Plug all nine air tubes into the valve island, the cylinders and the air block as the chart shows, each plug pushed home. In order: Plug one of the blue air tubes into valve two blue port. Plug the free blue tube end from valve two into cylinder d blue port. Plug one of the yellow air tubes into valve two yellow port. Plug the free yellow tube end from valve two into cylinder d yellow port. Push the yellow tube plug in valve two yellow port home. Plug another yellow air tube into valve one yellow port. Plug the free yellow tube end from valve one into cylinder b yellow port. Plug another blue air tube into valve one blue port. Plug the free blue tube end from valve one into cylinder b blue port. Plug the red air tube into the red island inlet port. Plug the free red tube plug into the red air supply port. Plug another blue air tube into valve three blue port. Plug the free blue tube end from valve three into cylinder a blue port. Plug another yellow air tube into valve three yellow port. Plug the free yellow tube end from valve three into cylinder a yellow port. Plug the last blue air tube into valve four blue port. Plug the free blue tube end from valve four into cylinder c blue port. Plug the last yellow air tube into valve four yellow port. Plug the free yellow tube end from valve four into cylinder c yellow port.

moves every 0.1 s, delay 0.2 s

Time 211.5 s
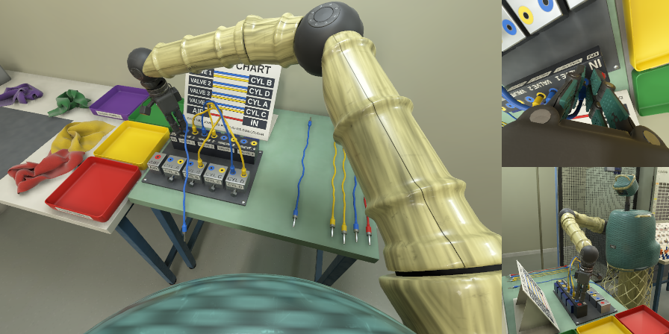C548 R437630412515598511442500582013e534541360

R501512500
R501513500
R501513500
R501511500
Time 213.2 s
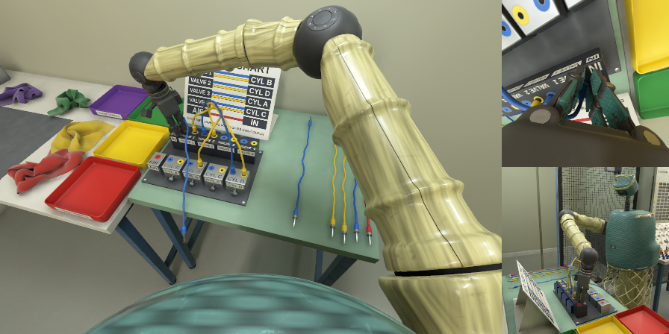C548 R437633412514598510442500582013e535542360

hold
hold
R501497500
R501496500
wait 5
R500496500500500500514
R500497500500500500510
hold
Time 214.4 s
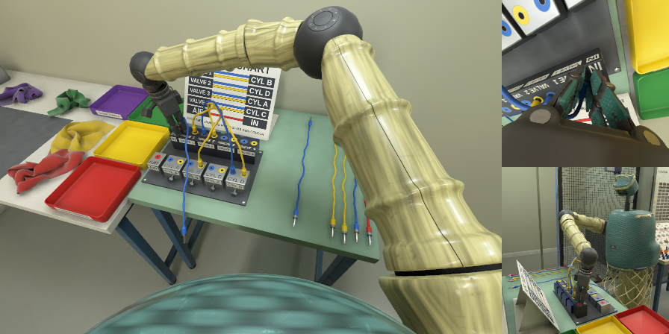C548 R437633412514599510442500582013e535542360

hold
hold
hold
hold
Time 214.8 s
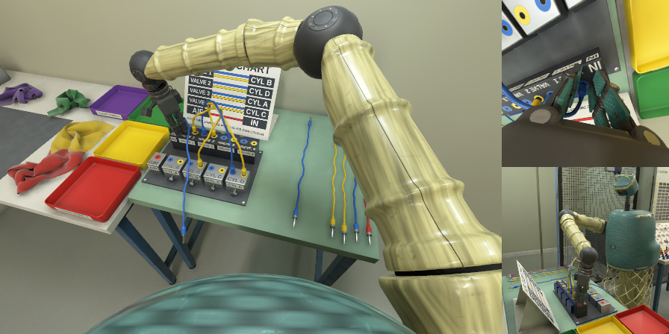C548 R437632412514599510442500582023e535542360

hold
hold
hold
R499496498
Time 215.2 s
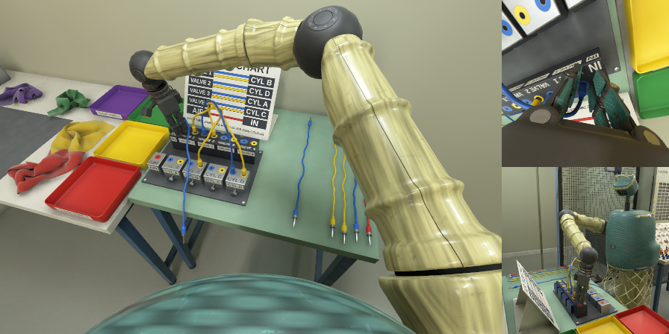C548 R437632412514599510442500582023e535542360

R497491497
R492484496
R487477493500500501500
R485472486499499502500
